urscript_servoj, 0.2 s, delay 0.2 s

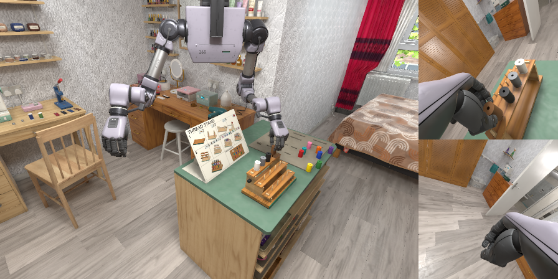R joints 11 25 104 18 -78 14, 530 -410 1058, 0 0 -100, 99 -14 0, 3, tips 15 37 125, 21 56 125, 5 55 125, -12 57 122, -30 57 109. L joints -24 0 119 -7 -58 11, 346 285 929, 1 -1 -100, -99 -17 -1, 22, tips 15 -28 124, 22 -66 125, 5 -65 125, -12 -42 59, -27 -39 54. Torso joints 783. Base. Camera 1251 -177 1510, -86 11 -49, 12 99 2
servoj([0.1879, 0.4369, 1.8204, 0.3195, -1.3586, 0.2370]) # right
rq_move(246) # right
set_thumb([0.015, 0.037, 0.125]) # right
set_index([0.021, 0.056, 0.125]) # right
set_middle([0.005, 0.055, 0.125]) # right
set_ring([-0.012, 0.057, 0.122]) # right
set_little([-0.030, 0.057, 0.109]) # right
servoj([-0.4124, -0.0067, 2.0759, -0.1148, -1.0209, 0.1914]) # left
rq_move(196) # left
set_thumb([0.015, -0.028, 0.124]) # left
set_index([0.022, -0.066, 0.125]) # left
set_middle([0.005, -0.065, 0.125]) # left
set_ring([-0.012, -0.042, 0.059]) # left
set_little([-0.027, -0.039, 0.054]) # left
set_torso([0.783])
set_base([0.000, 0.000, 0.0000])

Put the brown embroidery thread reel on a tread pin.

rq_move(244) # right
set_thumb([0.014, 0.038, 0.124]) # right
set_middle([0.005, 0.056, 0.125]) # right
servoj([-0.4115, -0.0062, 2.0123, -0.1194, -0.9593, 0.2004]) # left
rq_move(237) # left
set_thumb([0.016, -0.033, 0.123]) # left
set_index([0.022, -0.063, 0.125]) # left
set_middle([0.005, -0.063, 0.125]) # left
set_ring([-0.012, -0.041, 0.060]) # left
set_little([-0.028, -0.038, 0.054]) # left
set_base([0.000, 0.000, 0.0001])
